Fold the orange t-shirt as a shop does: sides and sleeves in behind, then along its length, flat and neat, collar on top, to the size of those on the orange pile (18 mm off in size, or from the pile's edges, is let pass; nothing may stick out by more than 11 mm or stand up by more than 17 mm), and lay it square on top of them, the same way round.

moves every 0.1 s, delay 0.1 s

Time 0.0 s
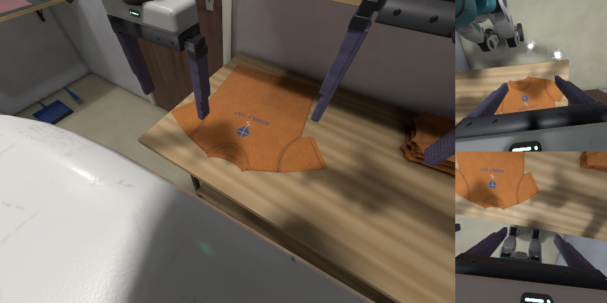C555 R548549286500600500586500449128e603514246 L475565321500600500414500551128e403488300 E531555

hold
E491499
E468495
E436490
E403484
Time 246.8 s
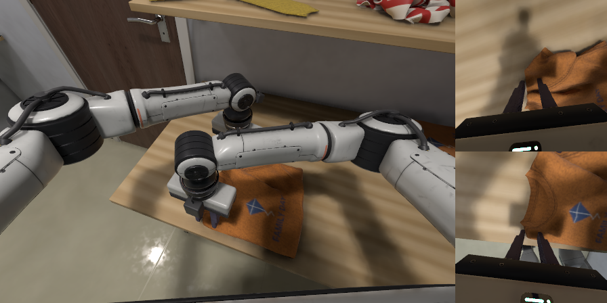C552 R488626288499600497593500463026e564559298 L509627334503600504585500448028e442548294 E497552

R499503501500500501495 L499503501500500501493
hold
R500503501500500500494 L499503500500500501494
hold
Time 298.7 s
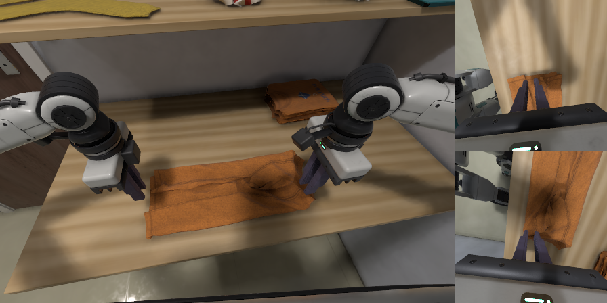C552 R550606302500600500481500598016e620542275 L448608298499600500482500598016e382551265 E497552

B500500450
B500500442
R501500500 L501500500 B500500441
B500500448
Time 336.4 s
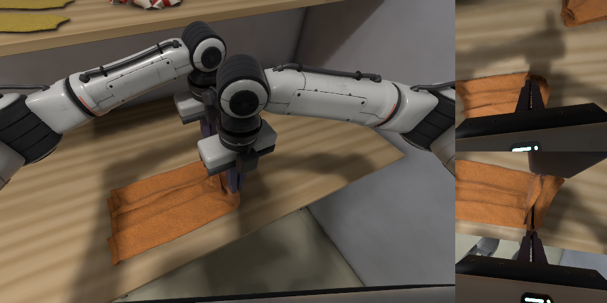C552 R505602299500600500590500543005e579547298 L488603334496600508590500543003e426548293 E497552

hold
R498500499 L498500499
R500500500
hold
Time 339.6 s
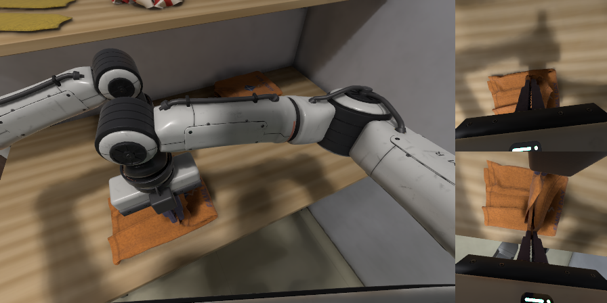C552 R473607284500600500591500542005e546549298 L457607319496600508590500543003e395551278 E497552

R504500501500501500500 L504500502 B500500510
R504500501500502500500 L506500503500501500500 B500500511
R505500502500502500500 L507500503500502500500 B500500512
R506500502499502500500 L508500503500503500500 B500500514
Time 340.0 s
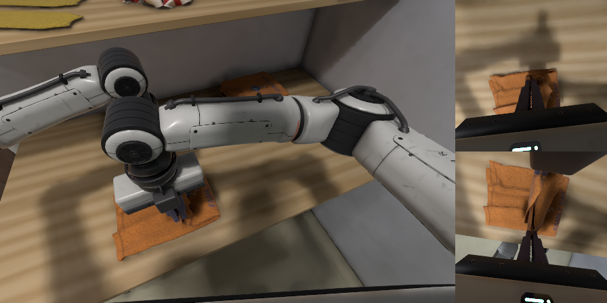C552 R475607284500600500591500540005e548550298 L459607320496600508591500541003e396551279 E497552

R506500502499502500500 L509500503 B500500516
R507500502500503499500 L510500504500502500500 B500500517
R508500502500503499500 L512500504500503500500 B500500518
R509500502500503500500 L513500505500504500500 B500500519
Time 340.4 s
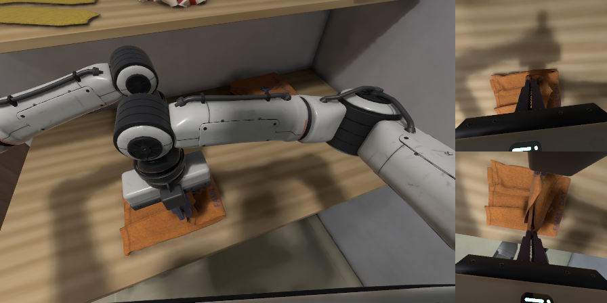C552 R478607285500600500593500537005e551550299 L463607321497600507593500537003e400551282 E497552

R510500503500503500500 L514500505501504500500 B500500520
R510500503500504500500 L515500505501503500500 B500500521
R511500502500504500500 L516500505500504500500 B500500522
R512500503500504500500 L517500504500504500500 B500500523
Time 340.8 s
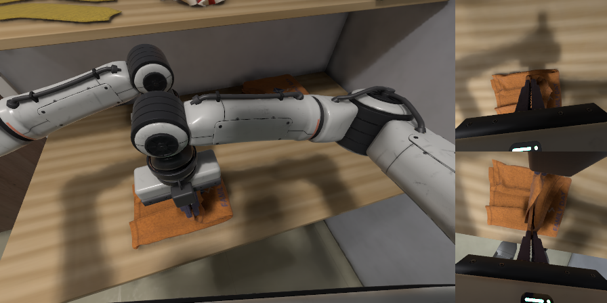C552 R482607286500600500595500531005e556550299 L470607324497600508595500532003e405551285 E497552

R512500503500504500500 L517500504500504500500 B500500524
R512500502500504499500 L518500505501504500500 B500500524
R512500502500504499500 L519500505501505500500 B500500524
R513500502500505500500 L519500504500505500500 B500500524
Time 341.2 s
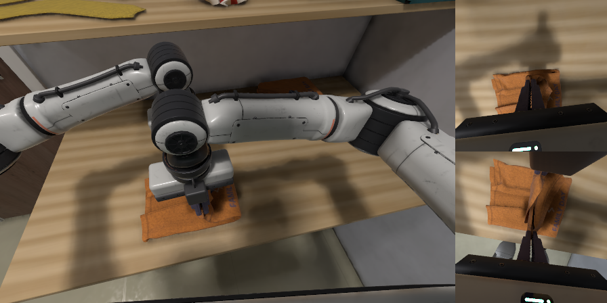C552 R487607287500600500597500525005e561551299 L477607325497600508597500526003e412551288 E497552

R513500502500505500500 L519500503500505500500 B500500524
R513500502499505500500e514498500 L520500503500504500500 B500500523
R513500502499505500500 L520500503500504500500 B500500523
R513500502500504500500 L519500503500505500500 B500500523
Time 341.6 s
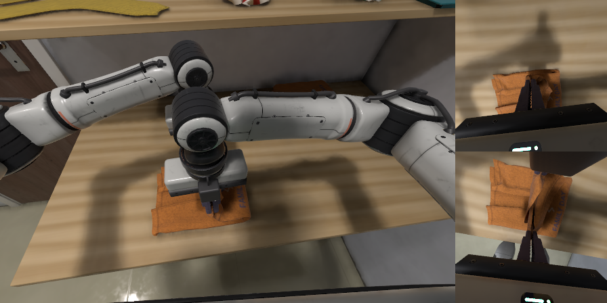C552 R493607288500600500598500518005e567551299 L486607327498600508598501519003e420551291 E497552

R513500501500504500500 L519499502501505499500 B500500523
R513500501500504499500 L518499501501504499500 B500500522
R512500500500504499500 L518500501500504500500 B500500521
R512500500500505500500 L518500501500504501500 B500500520
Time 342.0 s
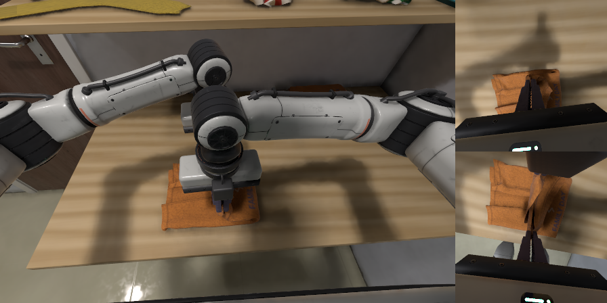C552 R499607289500600500599500511005e573551298 L494607328499600509599500512003e426550293 E497552

R512500500500504500500 L518500501500504500500 B500500519
R512500500500504500500 L517500501500504500500 B500500518
R511500500500504500500 L515500501500504500500 B500500517
R510500499500503500500 L515500500501504500500e512495502 B500500515
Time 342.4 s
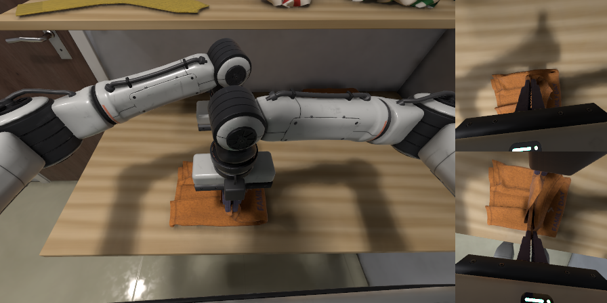C552 R504607289500600500600500504005e578551297 L502607328499600508600500505003e434550294 E497552

R509500499499503499500 L514500500501503500500 B500500514
R508500499499503499500 L513500499500503500500 B500500512
R508500500500503500500 L511500500500503500500 B500500511
R507500500 L510500500500502500500 B500500509
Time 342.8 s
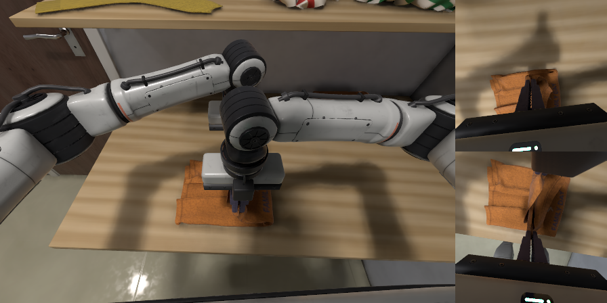C552 R508607289500600499600500500005e581552297 L508607328500600508600500500003e439549294 E497552

R506500499500502500500 L509500499500502500500 B500500507
R505500499 L508500499500502500500 B500500505
R504500500500502500500 L506500500 B500500504
R503500500 L505500500500501500500
